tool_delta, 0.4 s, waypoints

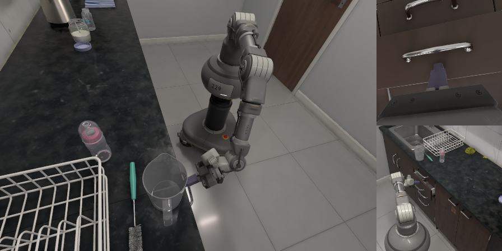R 35 679 278, -86 43 -28, 31 0 -95, 0. Camera 759, 6 76 65, 100 -8 0

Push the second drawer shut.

R483500536500500500502
